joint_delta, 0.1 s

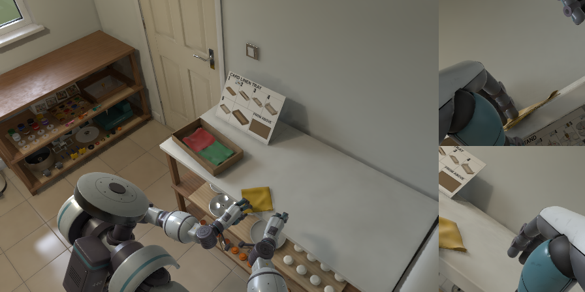R joints 89 83 -69 133 9 -36 76, 689 -300 877, 53 13 -84, 81 20 55, 61, tips 22 17 153, 30 99 155, 6 99 155. L joints 67 20 -70 117 -51 -79 74, 702 -97 798, 82 1 -57, -57 -1 -82, 29, tips 21 -34 154, 30 -83 155, 6 -84 155. Torso joints 307. Base. Camera -57 -802 2293, 47 53 -71, 71 -70 -6

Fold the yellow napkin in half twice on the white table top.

Rt499500500i500500500m500500500 L502499503502507499494492t500496500i500505500m500504500 B500500500
